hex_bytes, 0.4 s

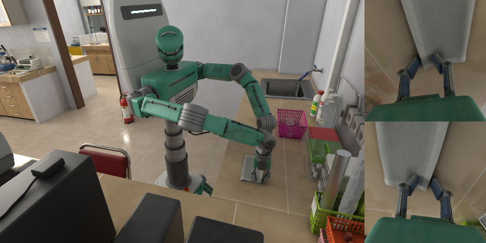R 314 751 787, 0 100 0, 93 0 -36, 31. L 370 751 936, 0 100 0, -94 0 35, 32. Base. Camera 766, -3 47 88, 100 7 0

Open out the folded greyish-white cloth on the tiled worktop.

7FF8067BF80C80D7D7CCD7FB7E37CC800800800C92800800800
